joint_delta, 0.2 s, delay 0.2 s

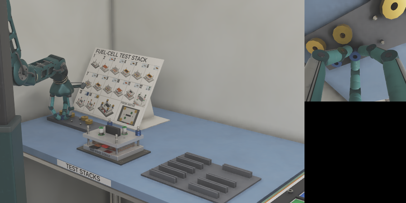R joints 21 9 83 12 -54 161, 477 -130 23, 0 0 -100, -100 9 0, 14, tips 0 -15 152, 13 8 151, -14 8 152. Torso joints 833. Base. Camera -1459 -525 641, 96 1 -27, 2 -100 0

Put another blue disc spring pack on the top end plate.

R501494569488440520486t500515492i484491490m519489488 B500500500
